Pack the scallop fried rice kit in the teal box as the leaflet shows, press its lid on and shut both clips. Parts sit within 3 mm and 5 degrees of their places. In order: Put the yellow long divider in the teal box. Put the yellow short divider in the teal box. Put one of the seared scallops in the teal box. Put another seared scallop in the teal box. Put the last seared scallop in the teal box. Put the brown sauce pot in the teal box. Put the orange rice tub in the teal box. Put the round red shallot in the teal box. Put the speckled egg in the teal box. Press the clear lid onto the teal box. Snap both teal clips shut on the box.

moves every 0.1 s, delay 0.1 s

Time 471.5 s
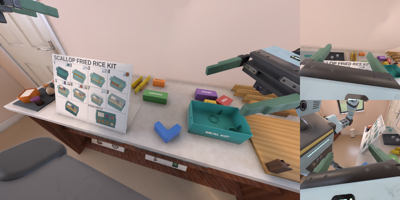C543 R535531293404527493490493599110e607574251 L421504352544530585589498454110e361551280

hold
R500498500 L500497500
R500492499e500491499 L500491499e500493500
R500484499501500500500e500482497 L499484498501500500500e500486499
R500477499e499475497 L499477498e499479497
R499473499e498472498 L500473498e498472495
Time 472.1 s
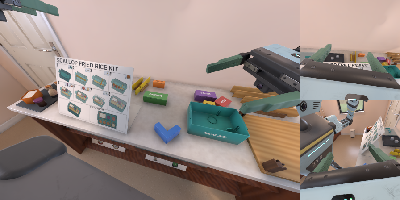C543 R536530295404527493490492599110e608575252 L422503354544529585589499454110e361552282

R499472499501500499500e498470498 L500471498501500499500e497469494
R500476499e498472496 L499475499e497474494
R500477499e498474495 L499477499e498475494
R500478499e498475494 L499478499e498476495
R500480499e497476493 L500480499e498477494
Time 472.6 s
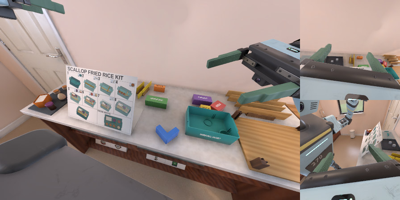C543 R538529300404528493490491599110e609571256 L423503358544528585589498454110e362549284

R499479500e496474492 L500479499e497474491
R499478500e495472491 L500478499e496472489
R500480500e495473490 L500480499e495470487
R500482500e494474490 L500482501e493467483
R501486501e493476489 L501486503e491463478
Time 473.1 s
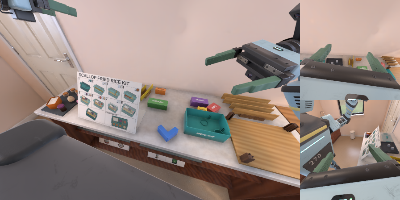C543 R541532310404527493490491599110e611571261 L427505368544528585589498454110e363546287

R501492503499500500500e491479487 L501492504499500501500e490458473
R501500504498500501500e493490491 L502502505498500501500e493467479
R501504503 L502505504
hold
hold
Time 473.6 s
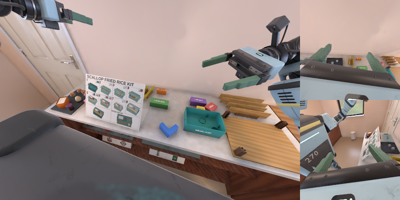C543 R545537319404526492490493599110e611572265 L431511378544531584589498454110e363539286

hold
R520505488498507494500
R541512479496515489500
R551515475495518489500
R551515475496518490500
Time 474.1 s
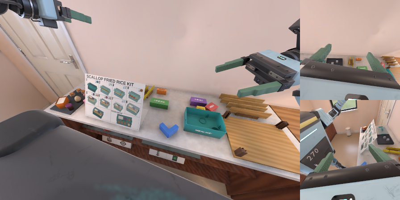C543 R562542310409539511511499599110e622571251 L431510377544530585589498454110e363539287

R550514477496519491500
R550514478497520493500
R550514478498520495500
R550513477499520496500
R548512478499519497500
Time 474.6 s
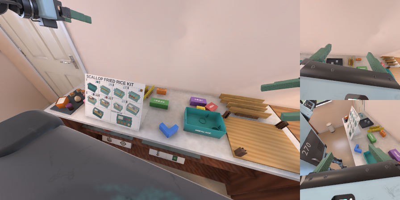C543 R589550298424549541548500588110e636570217 L431510377544530585589498454110e363539286

R545511479500519499500
R529507487500512500500
R510502495500504499500
R501500501
hold
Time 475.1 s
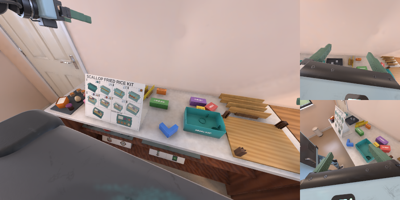C543 R599552293431550552560499580110e638565198 L431510377544530585589498454110e363539286

hold
L500500499
L500502500500501501500
R500500500 L500505502500501502500
L500508502500502503500
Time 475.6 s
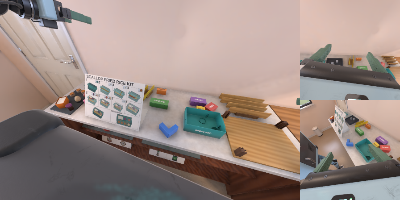C543 R599552293431550552560500580110e638565199 L431512378544531584588500453110e363540287

L502511502500503505500
L503514503500504506500
L505516503500505507500
L507519503500506508500e502508504
Re500500499 L510521503500507509500e504511509
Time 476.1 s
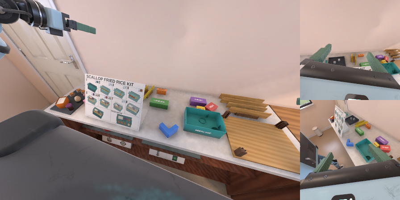C543 R599552293431550552560500580110e638564198 L434521379547537580583512445110e364544289

L514523503500509510500e507514514
L519522502501512512500e508513515
L524527502501513514500e508513515
L527523500503515514500e511512518
L532523498504517515500e513510520
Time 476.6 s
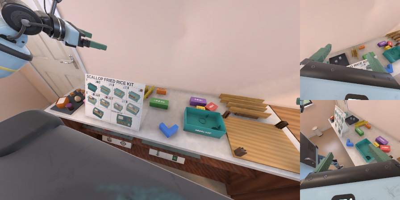C543 R599553293431550552560500580110e638565198 L446534380555547569562532428110e369551298

L535522496505518516500e514507520
L538519494506519517500e516503521
L540519492507521518500e519501523
L541517490508522519500e520498523
L542516488509523520500e521494523
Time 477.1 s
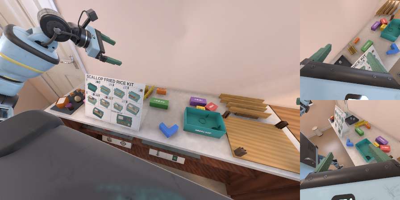C543 R599553293431550552560500580110e638565199 L468544376561559553516557419110e378553310

L541514486510524521500e521490522
L538513484511524521500e522487521
L535510484511523521500e522484519
L531510484511523522500e522481517
L527509485512523522500e521479514
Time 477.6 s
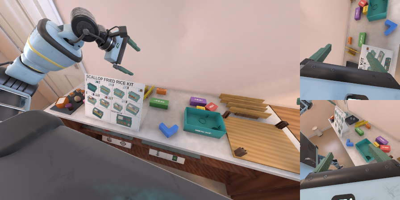C543 R599552293431550552560499580110e638565198 L487551367554573541456566439110e390545321

L523510486512522521500e521479512
L519508487511521521500e519477509
L514507489511519521500e518475507
L510505491510517520500e517475505
L507506492509516519500e515477503
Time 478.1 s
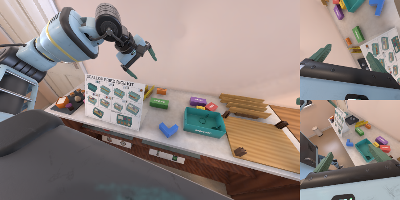C543 R599553293431550552560500580110e638565199 L495555361538583540416549476110e401533325

L504503494509514518500e513478501
L501503496507512516500e512480500
L500502497506510514500e510483500
L499501499505509513500e508484499
L498501499504507511500
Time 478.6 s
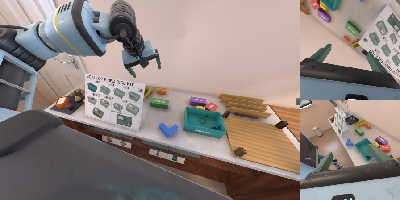C543 R599553293431550552560500580110e638565198 L496556359524587544404527499110e407522325

L498499499504505508500e505489498
L498501499502503506500
L499499500501502503500
hold
hold
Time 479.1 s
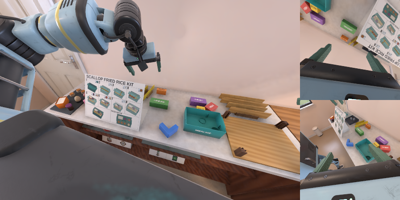C543 R599552293431550552560499580110e638565198 L495556359519587546402518505110e409519325

hold
B501501497
B504506488
B509512475
B514519461
L498502503 B519524449
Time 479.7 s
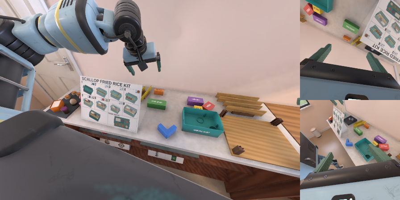C543 R599552293431550552560499580110e637565199 L495556359518587546402518505110e409519326

B522528440
B525531435
B526532432
B525531432
B524530435
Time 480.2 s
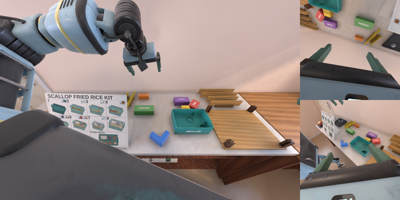C543 R599552293431550552560499580110e638565198 L495556359519587546402518505110e409519325

B522527442
B518523451
B513517462
B509511475
hold
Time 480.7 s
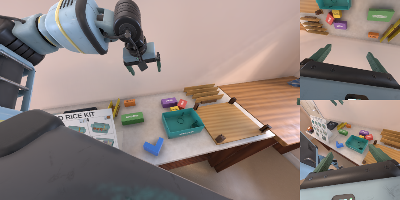C543 R599552293431550552560499580110e638564198 L495556359519587546402518505110e409519324

hold
hold
hold
hold
hold
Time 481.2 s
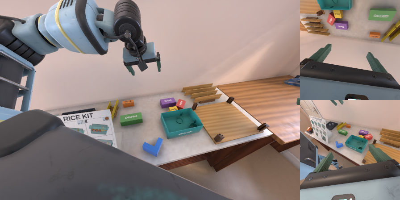C543 R599552293431550552560499580110e638565198 L495556359519587546402518505110e409519325

hold
hold
L483518503498500501460
L465537506496500503460
L457545508495500503460
